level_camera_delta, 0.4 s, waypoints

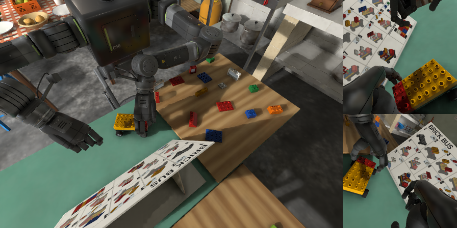R -268 481 213, 1 100 1, 94 0 -34, 35, tips 15 13 111, 15 81 112, 6 44 74, -10 40 66, -22 39 60. L -111 547 316, -1 100 1, 5 -1 100, 77, tips 15 0 124, 24 -93 125, 6 -92 125, -10 -41 65, -22 -40 59. Base. Camera 592, 0 84 55, 100 1 0

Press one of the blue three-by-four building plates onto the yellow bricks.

R510500503t500500500i500501500m501500500r500500500l500499500 L503465504500501500499t500500500i500500500m500500500r500500500l501501501 B500500500
